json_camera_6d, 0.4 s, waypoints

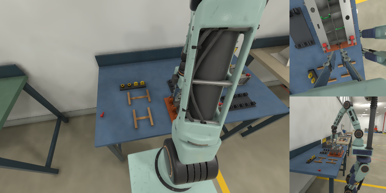R 185 -2 710, 0 60 80, 18 79 -59, 20. Base. Camera 728, 0 -59 -81
{"arm": {"position": [0.185, -0.002, 0.710], "rotation": [0.984, -0.146, 0.105, 0.180, 0.787, -0.590], "gripper": 0.020}, "base": [0.000, 0.000, 0.000]}

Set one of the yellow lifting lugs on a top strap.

{"arm": {"position": [0.090, -0.068, 0.794], "rotation": [0.984, -0.144, 0.107, 0.180, 0.790, -0.586], "gripper": 0.020}, "base": [0.000, 0.000, 0.000]}
